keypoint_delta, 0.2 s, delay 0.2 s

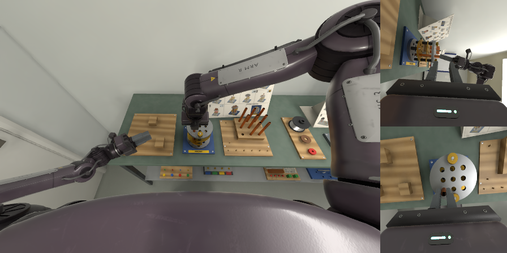R 22 516 345, 1 97 23, 100 0 -2, 13. L -195 511 289, 88 0 48, 0 -100 0, 28. Base. Head 0 56. Camera 1562, 0 83 56, 100 0 0

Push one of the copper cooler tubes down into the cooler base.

R500527500505500500495500500 L500500500500500500500500500 B500500500
